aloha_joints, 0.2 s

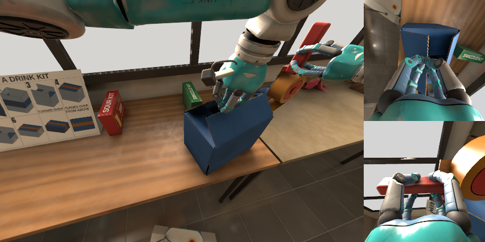R joints 17 47 -21 89 -56 15 -31, 595 -312 350, 84 54 -7, -42 56 -72, 27, tips 0 -20 123, 20 0 122, 0 21 123, -21 0 123. L joints 72 -1 -68 71 -123 97 162, 417 -74 276, 14 10 -98, 15 98 12, 0, tips 0 4 123, 6 0 123, 0 -4 123, -6 0 124. Torso joints 668. Base. Head 6 44. Camera 158 8 466, 72 7 -69, 10 -99 0
[1.257, -0.012, -1.186, 1.246, -2.148, 1.688, 2.830, 0.00, 0.000, 0.004, 0.123, 0.006, 0.000, 0.123, 0.000, -0.004, 0.123, -0.006, 0.000, 0.124, 0.303, 0.817, -0.367, 1.550, -0.980, 0.259, -0.533, 0.22, 0.000, -0.020, 0.123, 0.020, 0.000, 0.122, 0.000, 0.021, 0.123, -0.021, 0.000, 0.123, 0.668, 0.000, 0.000, 0.000, 0.104, 0.766]

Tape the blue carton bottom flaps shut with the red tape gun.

[1.269, -0.004, -1.174, 1.264, -2.136, 1.707, 2.836, 0.00, 0.000, -0.027, 0.096, -0.033, 0.000, 0.081, 0.000, 0.035, 0.079, 0.036, 0.000, 0.078, 0.303, 0.820, -0.368, 1.554, -0.982, 0.255, -0.531, 0.10, -0.001, 0.005, 0.108, -0.017, 0.003, 0.092, -0.003, -0.021, 0.082, 0.019, 0.003, 0.091, 0.668, 0.000, 0.000, 0.000, 0.104, 0.766]
